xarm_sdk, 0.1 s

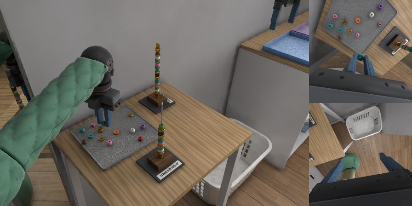R 595 -440 364, 0 0 -100, 0 -100 0, 110. L 709 268 163, 1 0 -100, -89 -46 -1, 20. Base. Camera 106 528 712, 64 -49 -60, -60 -80 1
right.set_servo_cartesian([594.5, -440.2, 364.0, -179.9, 0.1, -0.1])
right.set_gripper_position(850)
left.set_servo_cartesian([708.7, 267.5, 163.5, -179.7, 0.0, -62.6])
left.set_gripper_position(155)
base.move(0.0, 0.0, 0.0)

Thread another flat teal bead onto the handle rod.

right.set_servo_cartesian([594.2, -440.3, 363.1, -179.8, 0.1, -0.1])
left.set_servo_cartesian([690.8, 250.0, 201.3, -180.2, -0.2, -53.1])
left.set_gripper_position(136)
